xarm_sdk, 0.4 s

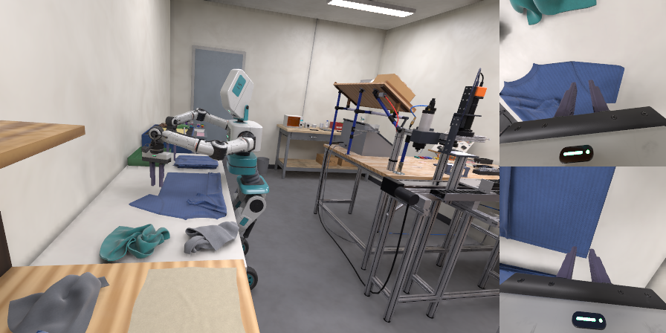R 528 -45 952, 0 -1 -100, 99 12 0, 30. L 539 466 962, 0 1 -100, 95 -31 0, 30. Base. Camera 330 1712 1455, -19 -94 -29, -98 18 9
right.set_servo_cartesian([527.8, -45.4, 951.8, -180.0, 0.3, 97.0])
right.set_gripper_position(202)
left.set_servo_cartesian([538.7, 465.6, 962.2, -179.9, -0.3, 71.9])
left.set_gripper_position(201)
base.move(0.0, 0.0, 0.0)

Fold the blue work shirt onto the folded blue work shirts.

right.set_servo_cartesian([533.5, -58.1, 945.7, -180.0, 0.3, 95.7])
right.set_gripper_position(235)
left.set_servo_cartesian([567.1, 451.9, 956.3, -180.2, -3.7, 69.5])
left.set_gripper_position(234)
